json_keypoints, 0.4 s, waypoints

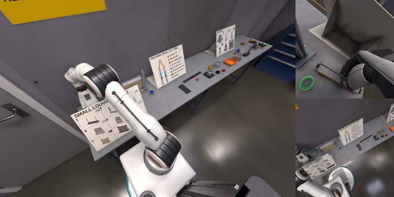R 629 181 53, 24 0 -97, -97 0 -24, 0, tips 21 57 175, 33 76 177, 9 78 177, -14 58 87, -30 57 79. Base. Head -34 52. Camera 5 116 778, 51 -34 -79, -56 -83 0
{"arm": {"points": [601.0, 181.1, 169.8, 639.1, 181.4, 55.6, 619.7, 181.3, 50.9], "thumb": [21.1, 57.3, 175.4], "index": [32.9, 76.1, 177.1], "middle": [8.8, 78.4, 177.3], "ring": [-14.0, 58.1, 87.1], "little": [-30.2, 56.8, 78.7]}, "base": [0.0, 0.0, 0.000], "head": [-0.592, 0.907]}

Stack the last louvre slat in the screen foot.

{"arm": {"points": [596.7, 182.6, 184.0, 634.5, 182.4, 69.7, 615.0, 182.3, 65.0], "thumb": [22.2, 67.4, 172.6], "index": [31.9, 70.6, 175.2], "middle": [8.9, 73.9, 175.4], "ring": [-13.9, 59.3, 84.3], "little": [-30.2, 57.4, 76.3]}, "base": [0.0, 0.2, 0.000]}
